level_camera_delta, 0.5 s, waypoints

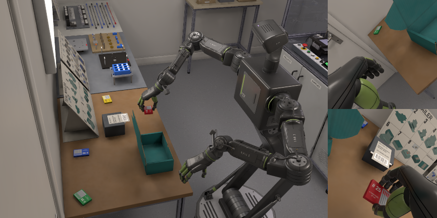R -41 1170 1566, 0 100 0, -99 0 -12, 42, tips 15 20 124, 21 77 126, 4 78 125, -13 73 121, -27 74 109. L 172 1126 1031, 2 100 0, 99 -2 10, 72, tips 15 -3 125, 21 -90 125, 4 -90 125, -12 -91 122, -27 -93 108. Base. Camera 1278, 2 60 80, 100 -4 0

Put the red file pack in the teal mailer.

R537504315500484500485t502520495i499487498m500494499r500501500l500500500 L500500499500500500501t500500500i500500500m500500500r500500500l500500500 B500500500
